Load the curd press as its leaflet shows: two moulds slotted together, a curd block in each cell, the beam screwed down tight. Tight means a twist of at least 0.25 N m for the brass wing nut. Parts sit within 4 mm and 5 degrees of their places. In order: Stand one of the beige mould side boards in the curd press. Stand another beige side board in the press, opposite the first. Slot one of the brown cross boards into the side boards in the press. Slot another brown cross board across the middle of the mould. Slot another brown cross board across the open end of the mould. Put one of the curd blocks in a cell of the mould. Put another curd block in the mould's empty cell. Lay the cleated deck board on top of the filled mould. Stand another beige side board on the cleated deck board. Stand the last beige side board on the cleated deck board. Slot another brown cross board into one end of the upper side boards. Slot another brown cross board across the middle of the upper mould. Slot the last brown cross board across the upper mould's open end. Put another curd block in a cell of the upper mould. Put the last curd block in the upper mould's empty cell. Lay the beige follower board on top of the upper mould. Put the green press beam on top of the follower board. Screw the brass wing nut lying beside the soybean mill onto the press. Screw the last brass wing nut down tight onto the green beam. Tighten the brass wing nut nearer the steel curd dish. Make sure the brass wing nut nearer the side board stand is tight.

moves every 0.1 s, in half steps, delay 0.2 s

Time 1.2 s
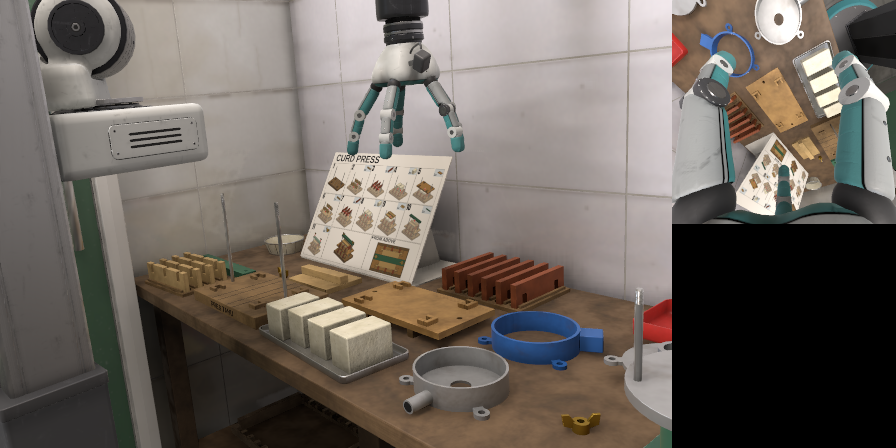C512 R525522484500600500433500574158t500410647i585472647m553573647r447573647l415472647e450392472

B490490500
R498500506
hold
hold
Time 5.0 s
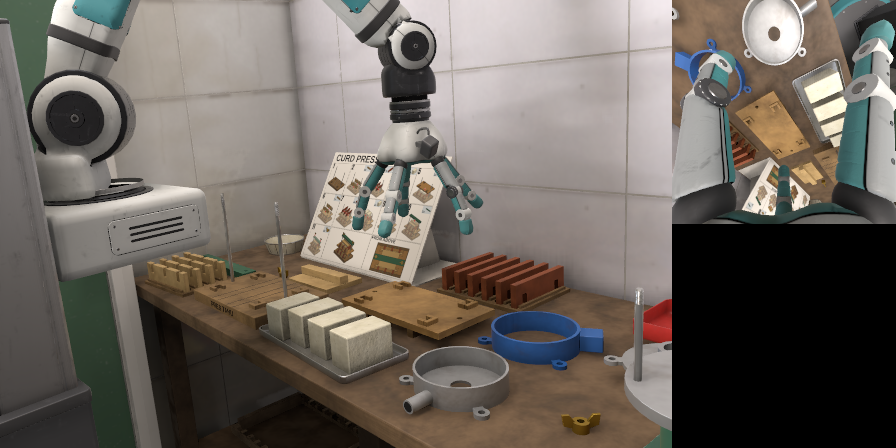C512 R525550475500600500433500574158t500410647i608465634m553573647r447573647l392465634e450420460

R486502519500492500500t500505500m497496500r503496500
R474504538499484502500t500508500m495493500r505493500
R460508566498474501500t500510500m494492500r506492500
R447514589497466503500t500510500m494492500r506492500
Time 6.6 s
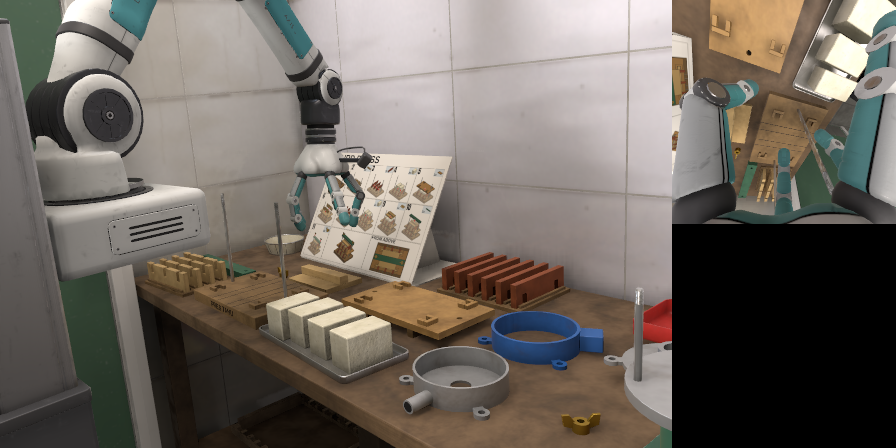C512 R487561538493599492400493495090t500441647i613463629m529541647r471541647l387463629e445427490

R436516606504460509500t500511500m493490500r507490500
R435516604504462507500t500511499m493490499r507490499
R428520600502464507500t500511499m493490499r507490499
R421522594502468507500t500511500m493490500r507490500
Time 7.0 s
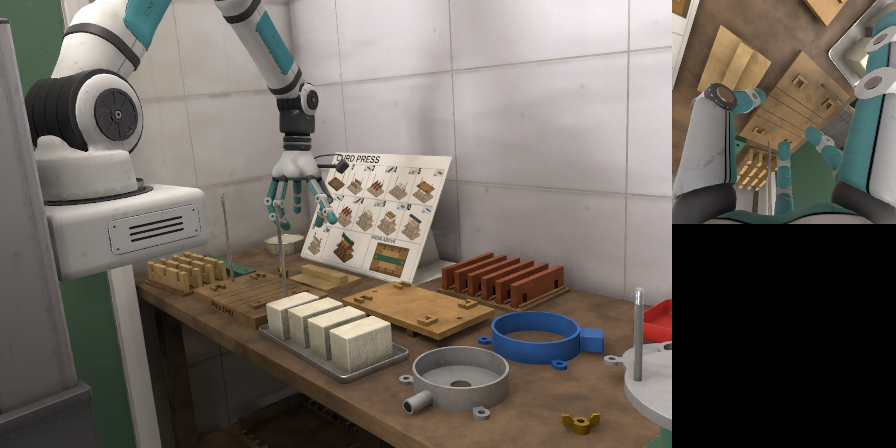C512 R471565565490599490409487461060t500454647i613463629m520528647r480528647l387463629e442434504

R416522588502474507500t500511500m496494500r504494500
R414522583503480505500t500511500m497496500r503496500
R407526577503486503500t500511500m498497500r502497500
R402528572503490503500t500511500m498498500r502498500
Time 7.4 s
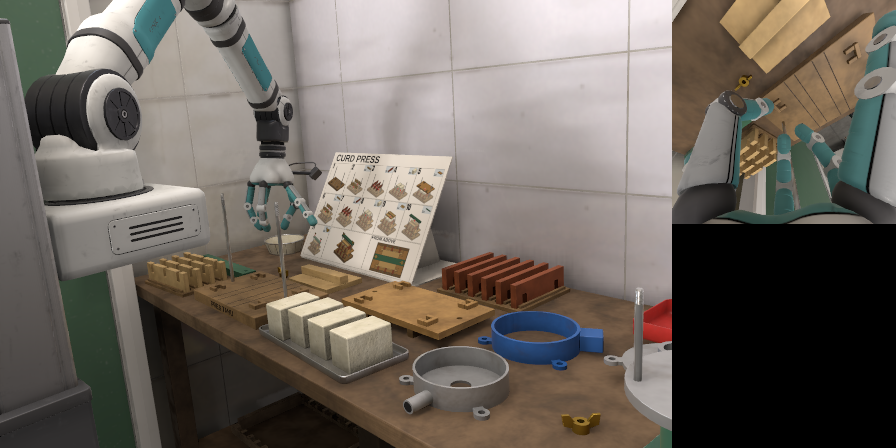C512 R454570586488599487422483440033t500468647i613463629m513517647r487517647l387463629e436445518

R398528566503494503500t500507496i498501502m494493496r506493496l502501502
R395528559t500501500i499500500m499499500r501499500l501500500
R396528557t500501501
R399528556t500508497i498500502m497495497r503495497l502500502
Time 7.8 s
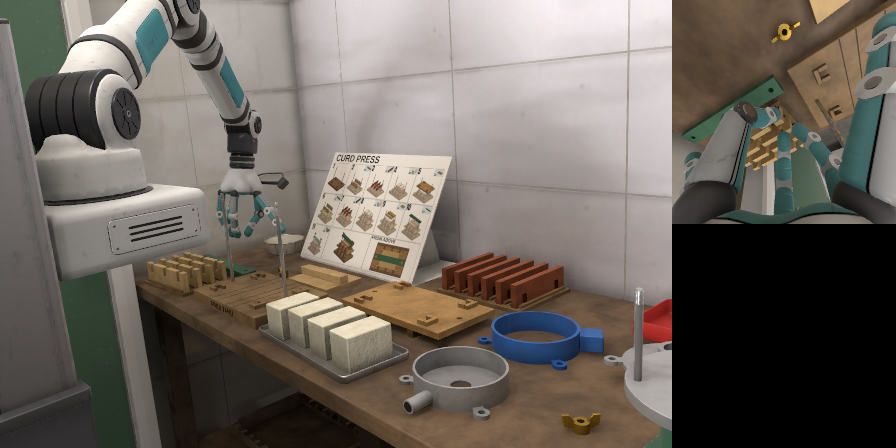C512 R433577603488598487428482433019t500481646i613463629m510514646r490514646l387463629e427456528

R409526549t500500501i501500499m501501500r499501500l499500499
R427522537t500501500m500500499r500500499
R454520522t500497502i501500499m503504502r497504502l499500499
R478518510t500499501
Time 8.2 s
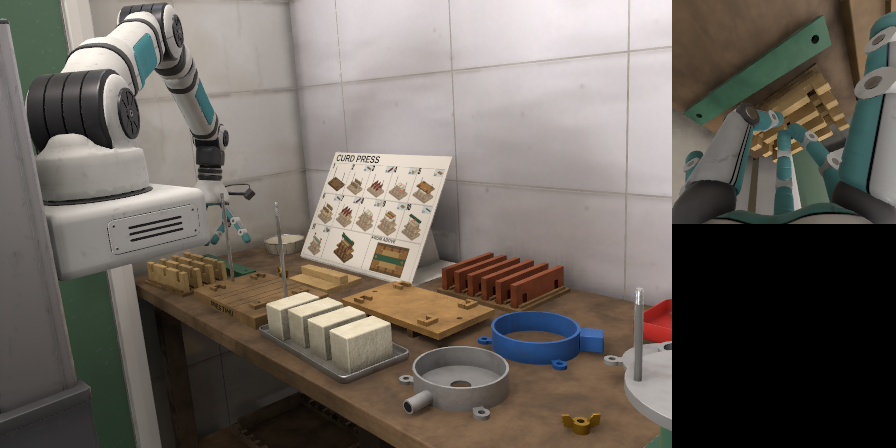C512 R413583614487598487428482433011t500486644i612463630m508511645r492511645l388463630e417469535

R493510502
hold
hold
hold
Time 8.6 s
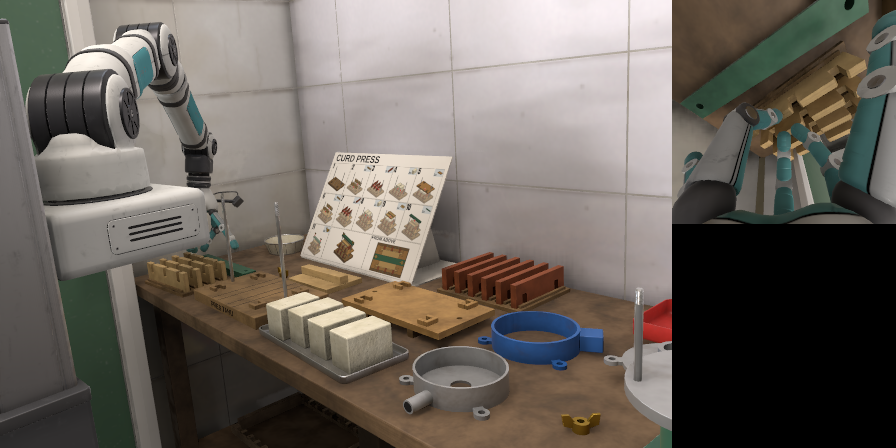C512 R404588619487598488428482433018t500483647i613464629m510514646r490514646l387464629e413475538

hold
R501496496
R502494494
hold
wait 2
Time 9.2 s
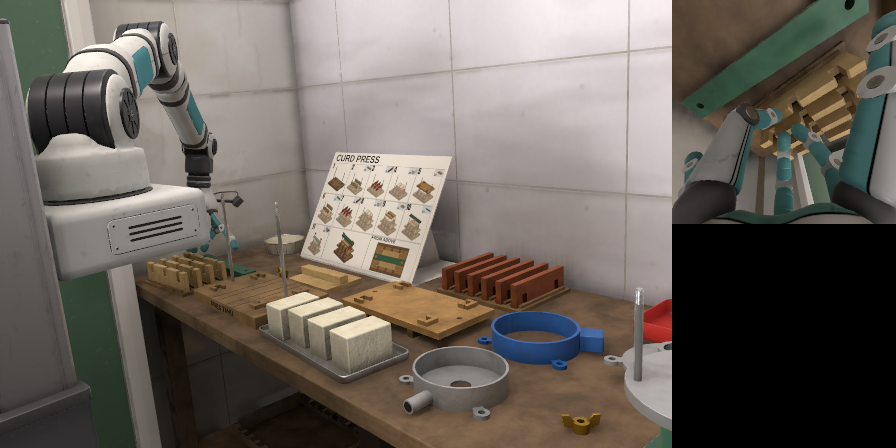C512 R404587619487598488428483433019t500482647i613464629m510514646r490514646l387464629e414474537

R499512498
R498524499
R501528498
R501522498
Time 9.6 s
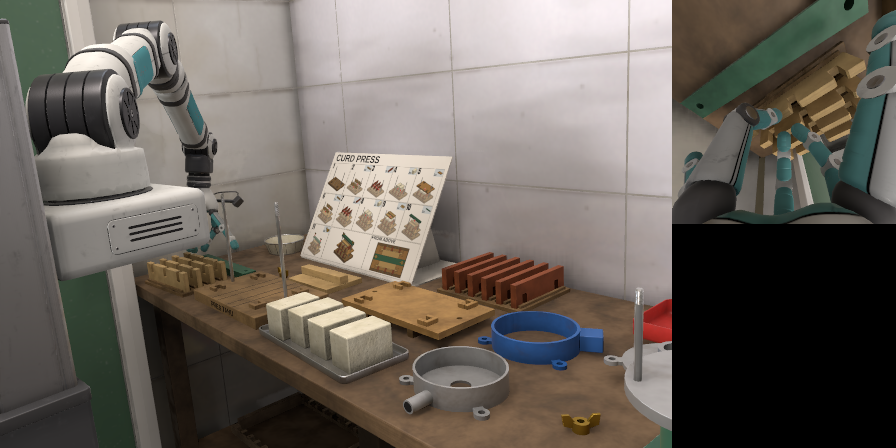C512 R404588619487598488428483433019t500482647i613464629m510514646r490514646l387464629e414475538

R501512496
hold
hold
R499498498t500502500m499499500r501499500
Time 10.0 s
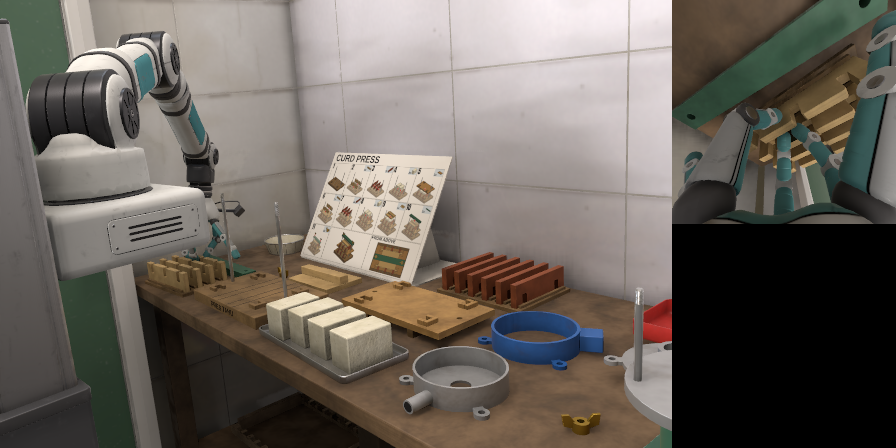C512 R404593619487598488428482433019t500482647i613464629m510514646r490514646l387464629e414478539

Rt500505500m497496500r503496500
Rt500505500
Rt500505500m497496500r503496500
R501494496t500502499m499499499r501499499
R501482496t500509494i497501503m496493495r504493495l503501503
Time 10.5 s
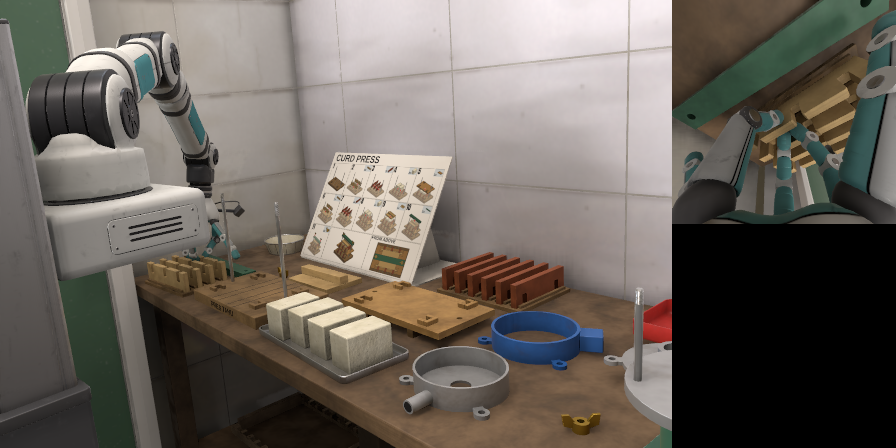C512 R404593619487598488428482433014t500485647i613464629m509513647r491513647l387464629e414479539

R503468497t500517489i495502505m492488491r508487491l505502505
R515458490t500521485i494502505m490484488r510484488l506502505
R533458480501502498500t500520486i494502505m490485489r509485489l506502505
R561464470501504496500i494502505m491486490r509486490l506502505
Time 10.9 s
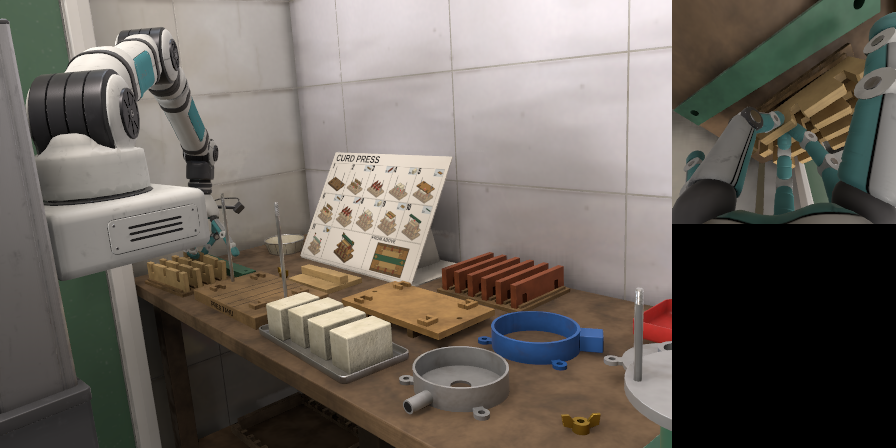C512 R404590619487598488428483433009t500487646i611464631m507511646r493511646l389464631e414476538

R582472459503504497500i494502505r508486490l506502505
R597476451504504495500i494502504l506502504
R601476446504504495500i494502504l506502504
R597478438504504495500i495501503m492485490r508485490l505501503
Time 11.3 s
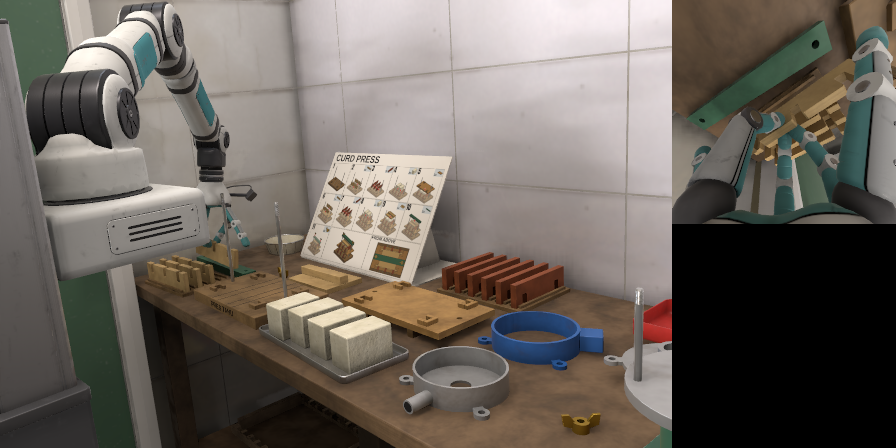C512 R417583613489599490426485435008t500488646i604467637m507510645r494510645l396467637e419465534

R591482430504504495500i494502504l506502504
R580490419504504495500
R568498407501504496500
R554506399501504496500
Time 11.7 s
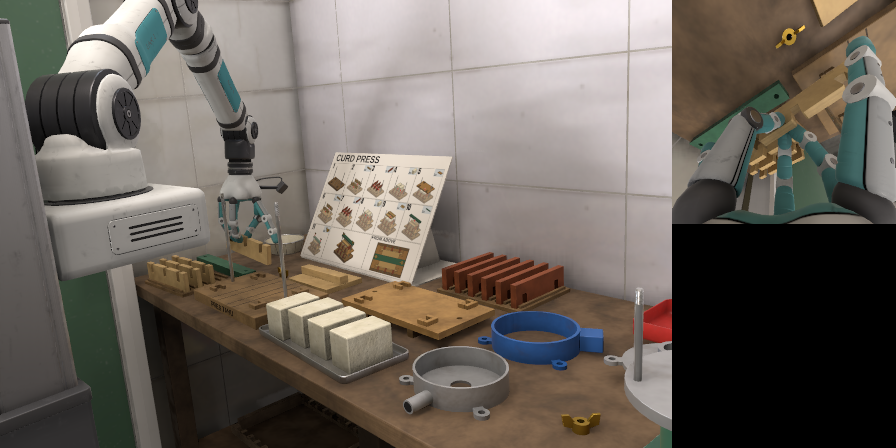C512 R436579603491599493424489436008t500488646i598468641m507510645r494510645l402468641e428453526

R544510398501502496500
R534510412501502496500
R526508432i500500499r507485490
R514514458
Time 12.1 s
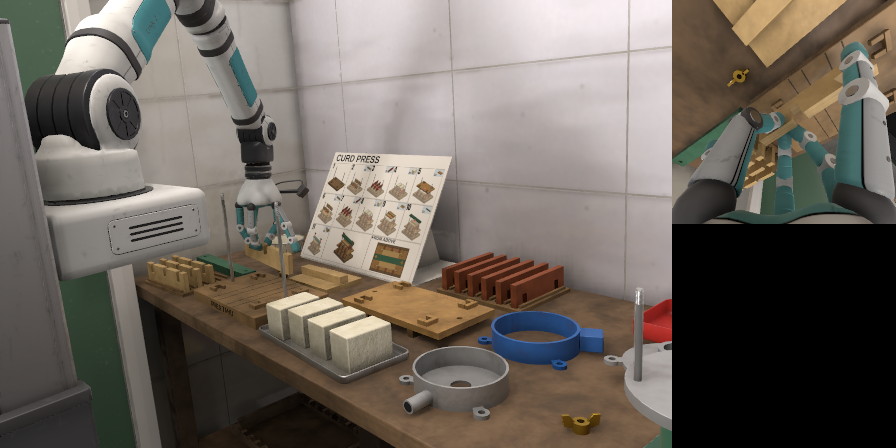C512 R451581580494600496422492438008t500488646i594470644m507510645r494510645l406470644e434443516

R506518479i499500500
R502512492i496501502m493485490r506485490
hold
hold
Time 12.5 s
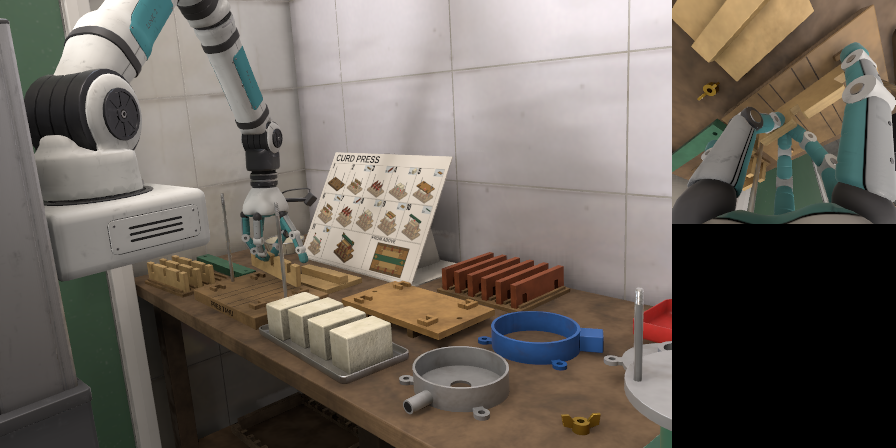C512 R455584570495600496421493439008t500488646i593470643m507510645r494510645l406470644e437441514

hold
R499498498499500498500
R501498498497500497500
R500498500497500497500
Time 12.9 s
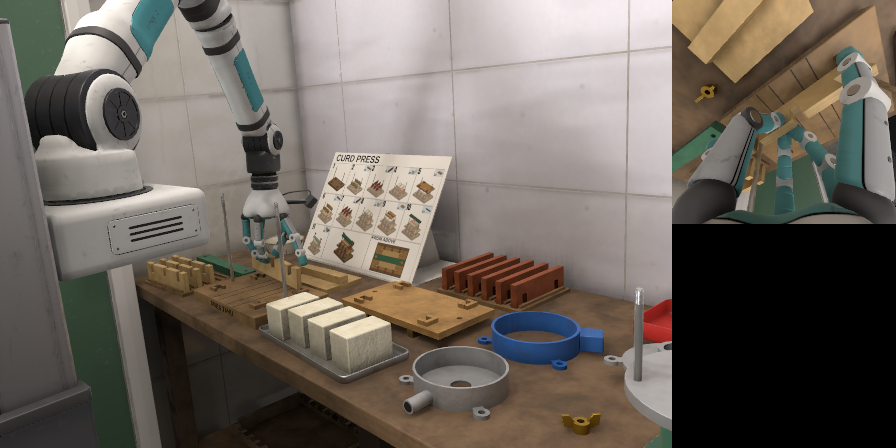C512 R455585570495600496421493439008t500488646i589471645m507510645r494510645l406470644e437441514

R498500499497500497500
R499500498491500493500
R500500500488500490500
R499502502488500490500t500520487m494484490r505484491
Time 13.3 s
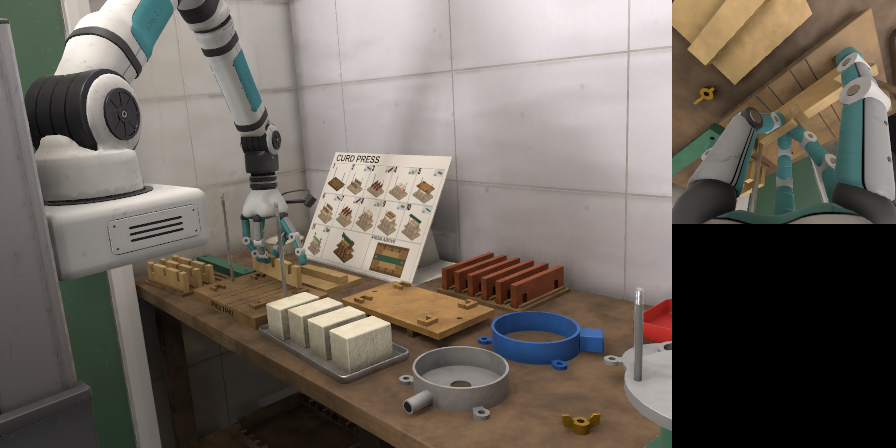C512 R455585570497600493421494439008t500488646i589471645m507510645r494510645l406470644e436442515

R500504500490500493500
R500508500
R499512498
R498510499
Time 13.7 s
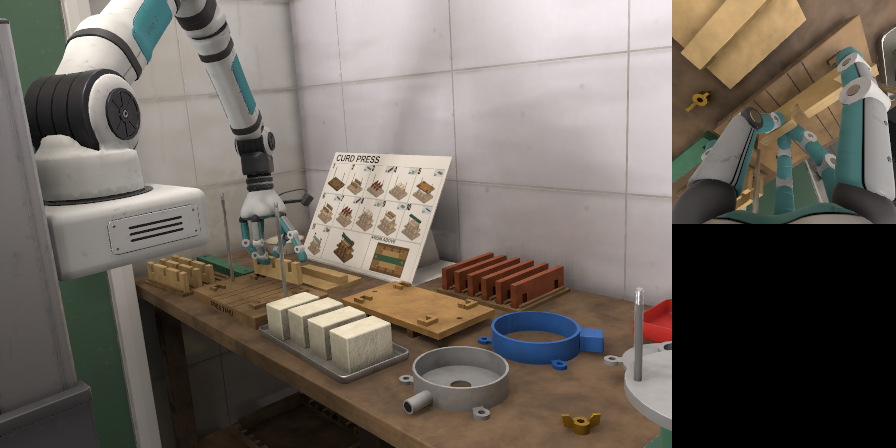C512 R455586571503599485420493440008t500488646i589471645m507510645r493510645l406470644e434444518

R497504503
R498504499504500501500
R502506494507500504500
R502506494507500506500
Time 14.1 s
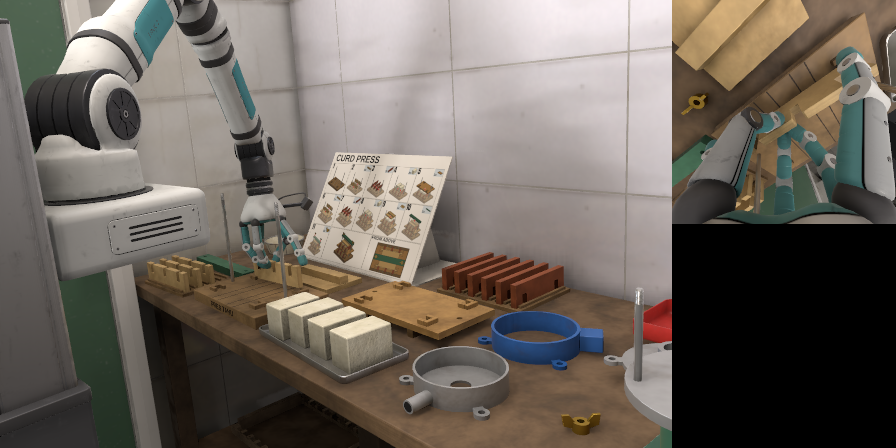C512 R454588571504599484420493440008t500488646i589471645m507510645r493510645l406470644e434446520

R501504496505500504500
hold
R499500498502500501500
hold
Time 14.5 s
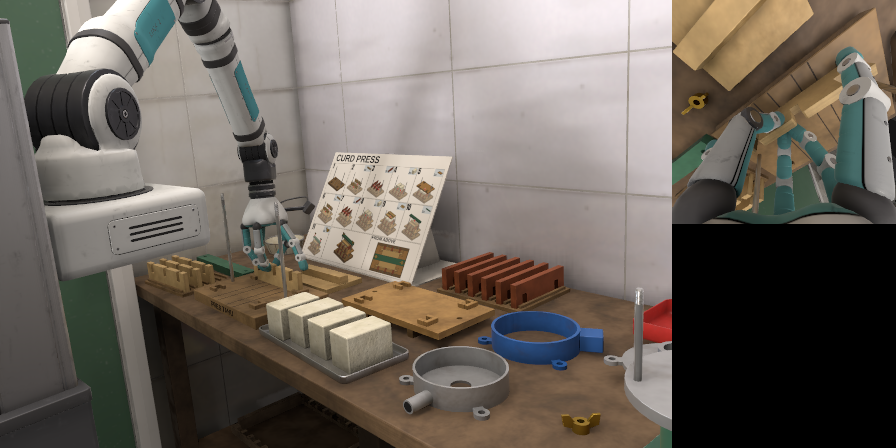C512 R455590571501599488421493440008t500488646i589471645m507510645r494510645l406470644e436446519

hold
R501498498t500511494m497492496r502492496
Rt500499500m500499500r500499500
R499498498m500501500r500501500
